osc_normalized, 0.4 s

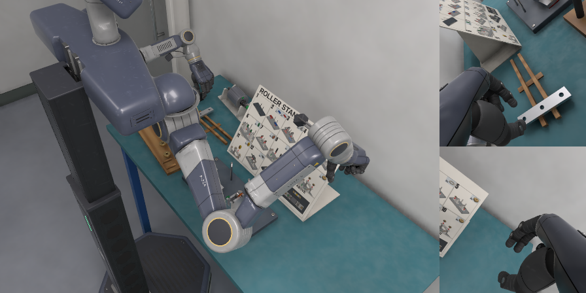R 370 -519 368, 0 0 -100, 100 0 0, 37, tips 15 21 124, 24 73 125, 6 73 125, -10 41 66, -22 39 60. L 466 241 108, 0 -4 -100, 2 100 -4, 11, tips 15 -28 124, 15 -65 126, 7 -44 74, -10 -40 66, -21 -39 60. Base. Camera -266 -852 1130, 42 56 -71, 80 -61 0

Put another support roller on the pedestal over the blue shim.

[0.000, 0.002, 0.001, 0.000, 0.000, 0.000, 0.22, 0.000, 0.000, 0.000, 0.000, 0.000, 0.000, 0.000, 0.000, 0.000, 0.000, 0.000, 0.000, 0.000, 0.000, 0.000, 0.202, 0.501, -0.059, 0.000, 0.000, 0.000, 0.76, 0.000, 0.000, 0.000, 0.000, 0.000, 0.000, 0.000, 0.000, 0.000, 0.000, 0.000, 0.000, 0.000, 0.000, 0.000, 0.000, 0.000, 0.000]
